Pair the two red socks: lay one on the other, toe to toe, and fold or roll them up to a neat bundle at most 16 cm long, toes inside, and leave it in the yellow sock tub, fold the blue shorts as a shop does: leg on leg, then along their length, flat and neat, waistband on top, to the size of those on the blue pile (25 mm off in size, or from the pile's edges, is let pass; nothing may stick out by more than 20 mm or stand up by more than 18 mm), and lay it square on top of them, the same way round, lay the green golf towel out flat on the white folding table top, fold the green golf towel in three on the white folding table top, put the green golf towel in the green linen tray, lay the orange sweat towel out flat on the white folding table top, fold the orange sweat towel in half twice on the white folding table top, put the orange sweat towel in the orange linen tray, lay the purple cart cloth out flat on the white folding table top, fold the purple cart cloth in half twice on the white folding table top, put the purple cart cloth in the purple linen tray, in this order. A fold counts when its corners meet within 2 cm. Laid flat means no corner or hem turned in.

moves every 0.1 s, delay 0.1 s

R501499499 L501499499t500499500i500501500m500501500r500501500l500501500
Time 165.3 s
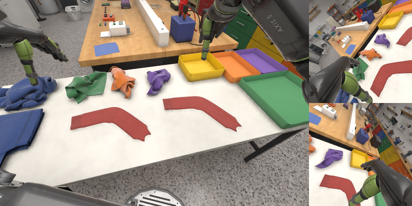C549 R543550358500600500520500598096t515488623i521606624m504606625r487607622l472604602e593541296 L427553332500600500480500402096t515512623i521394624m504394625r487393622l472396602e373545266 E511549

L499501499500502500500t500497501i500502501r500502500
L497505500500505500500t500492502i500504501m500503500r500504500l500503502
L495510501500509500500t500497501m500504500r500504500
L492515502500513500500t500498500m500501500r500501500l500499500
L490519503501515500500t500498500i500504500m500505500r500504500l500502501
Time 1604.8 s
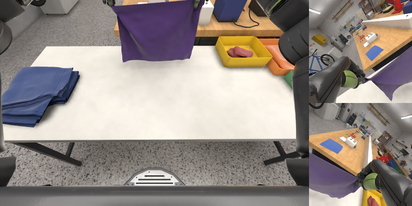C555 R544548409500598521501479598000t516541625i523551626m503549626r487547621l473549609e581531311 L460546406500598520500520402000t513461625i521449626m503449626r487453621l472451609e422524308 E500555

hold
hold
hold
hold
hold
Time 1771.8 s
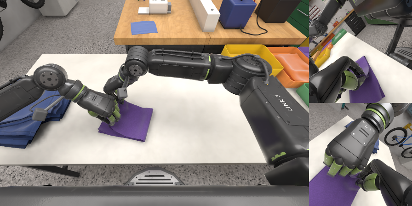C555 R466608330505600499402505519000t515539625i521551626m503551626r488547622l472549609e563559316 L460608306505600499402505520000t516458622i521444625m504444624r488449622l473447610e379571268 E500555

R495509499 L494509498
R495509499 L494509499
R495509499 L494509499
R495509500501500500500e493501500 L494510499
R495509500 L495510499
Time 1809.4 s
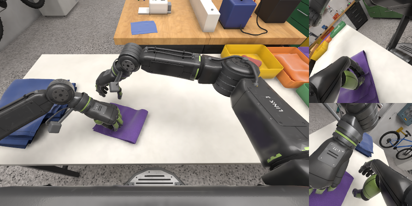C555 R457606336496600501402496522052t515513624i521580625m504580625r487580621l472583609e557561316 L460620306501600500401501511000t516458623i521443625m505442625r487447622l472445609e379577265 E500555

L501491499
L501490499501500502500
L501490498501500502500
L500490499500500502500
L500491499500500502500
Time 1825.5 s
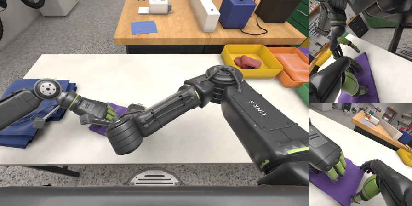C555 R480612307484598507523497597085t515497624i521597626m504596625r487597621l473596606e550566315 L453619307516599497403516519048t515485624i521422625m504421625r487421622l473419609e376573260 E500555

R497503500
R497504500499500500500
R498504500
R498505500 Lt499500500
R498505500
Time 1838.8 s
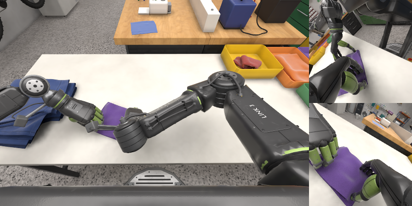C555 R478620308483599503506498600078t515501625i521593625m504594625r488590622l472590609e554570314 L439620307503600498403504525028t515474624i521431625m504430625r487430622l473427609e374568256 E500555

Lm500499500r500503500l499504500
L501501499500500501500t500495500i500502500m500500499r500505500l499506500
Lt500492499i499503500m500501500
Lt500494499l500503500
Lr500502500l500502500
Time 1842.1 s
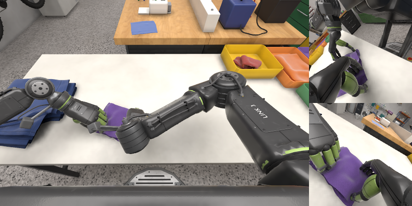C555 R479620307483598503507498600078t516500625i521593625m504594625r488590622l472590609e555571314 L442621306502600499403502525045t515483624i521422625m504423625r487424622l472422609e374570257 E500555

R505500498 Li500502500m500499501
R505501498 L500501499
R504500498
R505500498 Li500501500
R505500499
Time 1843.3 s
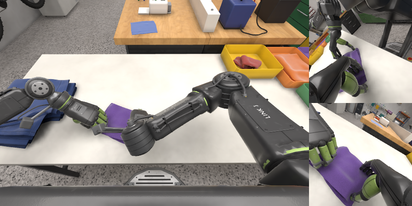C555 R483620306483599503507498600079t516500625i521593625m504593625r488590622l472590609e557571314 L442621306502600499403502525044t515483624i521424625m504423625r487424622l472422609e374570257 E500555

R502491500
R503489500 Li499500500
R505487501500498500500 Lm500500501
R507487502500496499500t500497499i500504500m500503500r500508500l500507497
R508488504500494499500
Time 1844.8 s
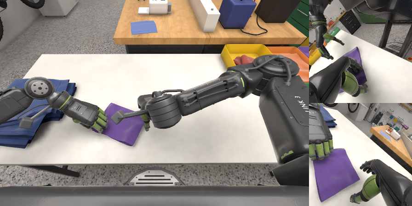C555 R492608313490599497475500597085t515497624i521597625m504597625r488597622l473595607e577558315 L442620306502600499403502525044t515483624i521424625m504424625r487424622l472422609e374570257 E500555

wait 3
Lm501500500
hold
hold
L500499499502500506500i499499501
L501498498503500511500t500499500i499500500m500500501r500503500l500503500
L504498497504501514500t501494499i500503499m500501500r500505500l500505500
L506498497504501515500t500495500i500506499m500504500l500504500
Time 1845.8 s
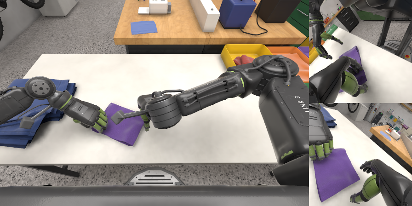C555 R492608313489599498475500597085t515497624i521597625m504597625r488597622l473595607e577558315 L442620306494600501403494525045t515483624i521423626m504423625r487424622l472422609e374570258 E500555

L505499497503500512500t500496500m500505500l500503500
L505500498502499508500t500497501r500504500l500504500
L503500498500500503500t500497500i500503500m500504500
L502501498499500498500t500499500i500499501m500499501r500504500l500504500
L500502499498500492500t500494498i500502500m500501500r500504500l500504500
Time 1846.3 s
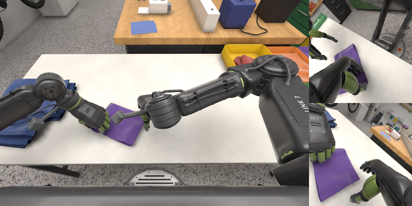C555 R492608312489599498475500597085t515497624i521597625m504597625r488597622l473595607e577558315 L443619305478597506406477525032t515477625i521430625m504430625r487431622l472429609e377572263 E500555

L498502499497500489500t500499500i500501501m500502501r500499500l500500499
L498502499497500490500t500494499i500501500m500501500r500502500l500502500
L499502500498500492500t500499501i500502501m500503501r500501500l499500500
Lt500496500i500502500m500501500r500504500l500504500
L502501499t500499501i500503501m500503501r500502500l500502500
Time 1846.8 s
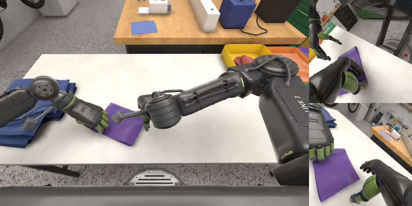C555 R492608313489599498475500597085t515497624i521597625m504597625r488597622l473595607e577558315 L444620305494600501403494525024t515471624i521433625m504432625r487434622l472432609e375571259 E500555

L503501499t500498499i500502499m500501500r500504500l500504500
L503501499t500493498i500504499m500502500r500504500l500504500
L503501498500500502500t500499500i500501500m500499501r500504500l500504500
L503500498t500493499i500504500m500501500r500503500l500503500
L503500499501500501500t501489497i500507499m500502500
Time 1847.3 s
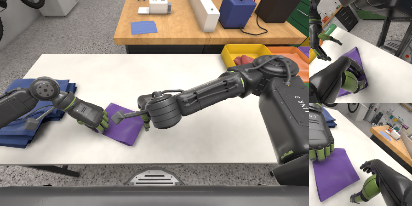C555 R492608313489599498475500597085t515497624i521597625m504597625r488597622l473595607e577558315 L445620305494600501403494525015t515467623i521438625m504436624r487439622l472437609e375571259 E500555

Lt502484494i500509497m500503499
L501500499500500501500t502487495m500503499r500502500l500502500
Lt502492497i500506498
Lt501496499i500504499m500501500
Lt501497500
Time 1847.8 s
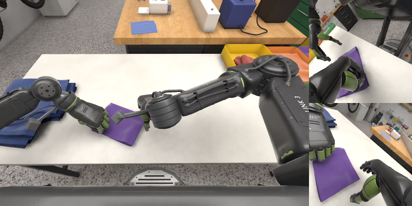C555 R492608312489599498475500597085t515497624i521597625m504597625r488597622l473595607e577558315 L445620305493600502403492525002t515458620i521442624m504440623r487442622l472440609e376572260 E500555

hold
Lt501496499r500502500l500501500
Li499505499m500501500l500502500
hold
Lt501496499
Lt501495499i500506498m500501500
Lr500501500
Lm500501500
L500498499t501494498m500502500r500502500l500501500
L500496499500500499500
L500494499500501498500
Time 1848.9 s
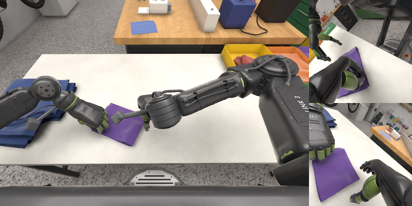C555 R492608312489599498475500597085t515497624i521597625m504597625r488597622l473595607e577558315 L445620305493600502403493525001t515458622i521442625m504441624r487444622l472443609e375572260 E500555

L500492499499501498500i499507498l500501500
L500490499499501497500
L500490500499501497500
L500490500499501497500m500502499r500501499
L500490500499501497500t501493498
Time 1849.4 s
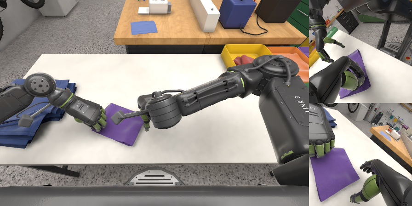C555 R492608312489599498475500597085t515497624i521597625m504597625r488597622l473595607e577558315 L445616305498600500404498527001t515458622i521443625m504441624r487445622l473444609e375570259 E500555

L499491500499501497500
L499493499499500497500
L500495499500500498500i500507498m500503500r500501500l500501500
L501496499500501499500
Lm500503499
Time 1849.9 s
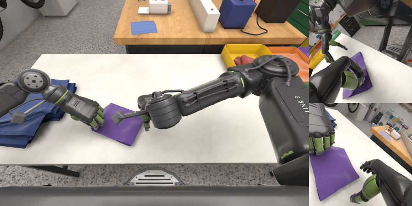C555 R492608312489599498475500597085t515497624i521597625m504597625r488597622l473595607e577558315 L445612305503600499404503528001t515458622i521443625m504441625r487446621l473444609e374569258 E500555

Lt501492497i500508497r500502500l500501500
hold
Lm500503499
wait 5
L500496500
L500494500500499499500
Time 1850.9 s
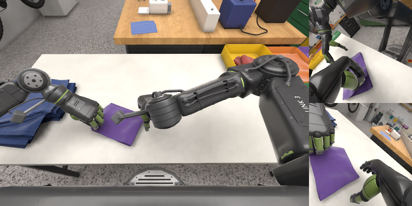C555 R492608312489599498475500597085t515497624i521597625m504597625r488597622l473595607e577558315 L445612305503600499404504529000t515458622i522443625m504442625r487447622l473445609e374569259 E500555

L500492500
L501490499500500499500
L501489499500500498500
L500491500
L499493501500500499500
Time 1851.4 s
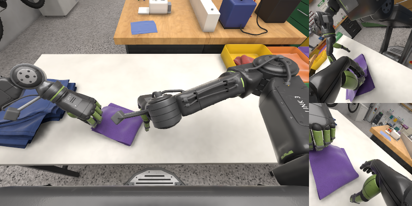C555 R492608312489599498475500597085t515497624i521597625m504597625r488597622l473595607e577558315 L444607305506600499404506528000t515458622i522443625m504442625r487447622l473445609e374568258 E500555

L498495501499500499500
L497497501499500499500
L495498501500500499500
L495498500500500499500
L497498500
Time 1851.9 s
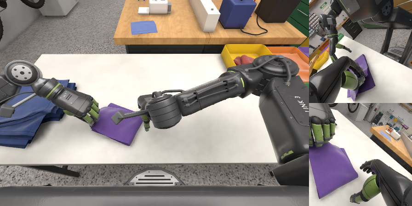C555 R492608312489599497475500597085t515497624i521597625m504597625r488597622l473595607e577558314 L442606306508600498404508528000t515458622i522443625m504442625r487447622l473445609e374567258 E500555

L499499500
hold
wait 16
L501500499
L501502500
L501505500500500501500
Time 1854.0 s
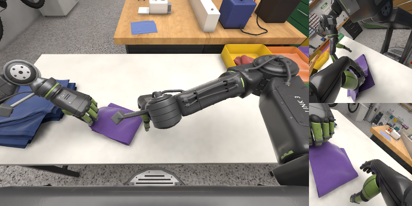C555 R492608312489599498475500597085t515497624i521597625m504597625r488597622l473595607e577558315 L442606306508600498404509528000t515458622i522443625m504442625r487447622l473445609e373567257 E500555

L501507500
L501508501501500502500
L502508501
L502508501501500502500
L501508501501500503500
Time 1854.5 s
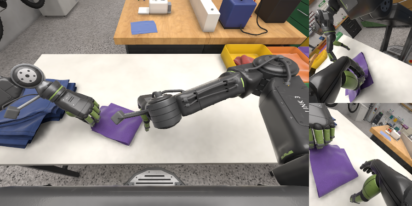C555 R492608312489599498475500597085t515497624i521597625m504597625r488597622l473595607e577558315 L442611307506600498404506528000t515458622i522443625m504442625r487447622l473445609e374569258 E500555

L501508501501500503500
L502508501501500503500
L502508501501500503500
L502508500501500503500
L501507499501500503500
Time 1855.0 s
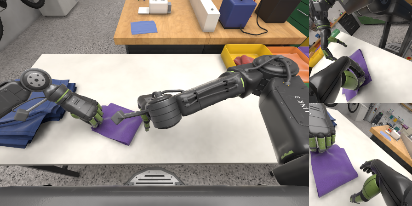C555 R492608312489599498475500597085t515497624i521597625m504597625r488597622l473595607e577558314 L442616308500600500404501528000t515458622i522443625m504442625r487447622l473445609e375571260 E500555

L501506498501500503500
L502504498
L502502499
hold
hold
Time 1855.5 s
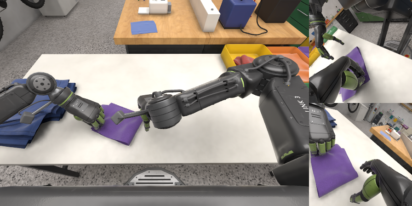C555 R492608312489599498475500597085t515497624i521597625m504597625r488597622l473595607e577558315 L442619308497600501404497528000t515458622i522443625m504442625r487448622l473445609e376572260 E500555

L501499499
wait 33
L500501499501500502500
L500503499501500504500
L501502499502500507500t501495498i499505498m500502499r500498500l500498500
L501500499503500509500t500504501i499499500m500498500r500493500l500493500
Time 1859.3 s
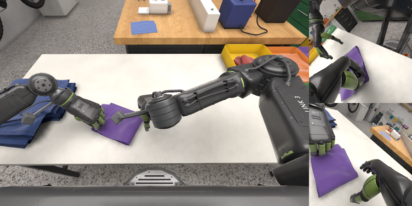C555 R492608312489599498475500597085t515497624i521597625m504597625r488597622l473595607e577558315 L442620308495600501404494528000t515458622i522444625m504442625r487448622l473445609e376572260 E500555

L499500499502500507500t500510502i500495500m500496500r501492500l500493500
L497499499t500512502i500492500m500494500r501491500l500493500
L497499500t500513501i500490500m500492500r500491500l500492500
L497499500t500507501i500491501m500493501l500493500
L497499500t500507500i500488500m501490500r500492500l500491500
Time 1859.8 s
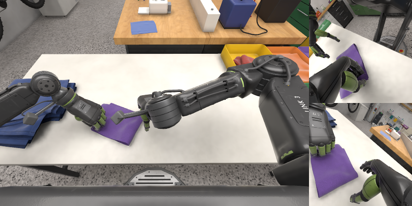C555 R492608312489599497475500597085t515497624i521597625m504597625r488597622l473595607e577558315 L440620308486599504405485528018t515470624i521437625m504436625r488437621l473436609e376572261 E500555

L496499500500500499500t500505500i500488500m501490500r500494500l500493500
L496499501499500498500t500507500i500485500m501487500r500492500l500492500
L496499501499500497500i500488500
L498500500t500504500m500493501
Lm500497501
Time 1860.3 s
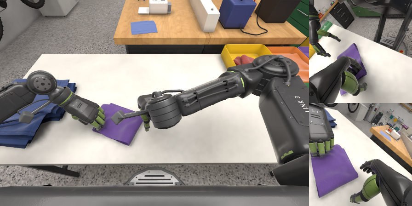C555 R492608312489599498475500597085t515497624i521597625m504597625r488597622l473595607e577558315 L438619309489599503405488528042t515479625i521421625m505422625r487426622l473424609e375571260 E500555

Li500499501m499499501
Li500501501m499501501
R500499500500499499500t500502500i500499500r500499500 Li500502501m499501501
R499498503500497499500t500501500m500499500 Li500503501m500502501
R497497507500494500500m500500499r500497500l499500500 Li500503500m500502500
R495495512500491500500t500505501i500497501m500498500 Li500504500m500503500
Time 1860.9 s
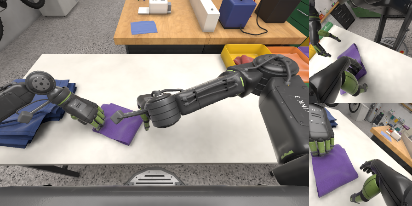C555 R492608313490600497473500596083t515498624i521596625m504597625r488596622l473595607e577557315 L438619309490599503405489528044t515481624i521421626m504422626r487425622l473423609e375571260 E500555

R493494515500489499500t500504500i500496500m500495500r500497500l500498501 Li500504500
R490494517500487499500t500505500i500498500m500498500r500497500 L500500500m500502500
R488494516500486499500i500498499m500495500r500496500l500498501 Li500503500m500502500
R488495515500486500500t500499500i500500499m500499500e500491501
R487495513500486500500t500504500i500497500m500497500r500495500l500497501 Le499496500
